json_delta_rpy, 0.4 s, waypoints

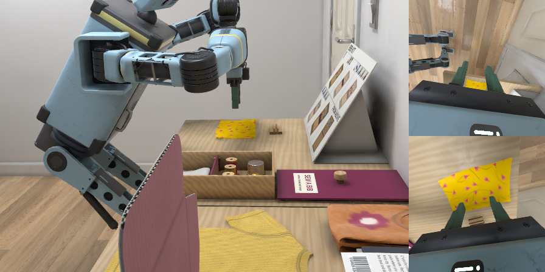R 451 -117 92, 0 0 -100, 4 100 0, 56. L 411 174 183, 0 0 -100, 100 -5 0, 40. Base. Camera 546 -1693 467, -12 95 -29, 99 11 -5

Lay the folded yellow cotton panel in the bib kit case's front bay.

{"right": {"position": {"x": 3.3, "y": 1.5, "z": -77.0}, "rotation": {"roll": 0.1, "pitch": -0.4, "yaw": 1.8}}, "left": {"position": {"x": 0.4, "y": 0.2, "z": 0.0}}}
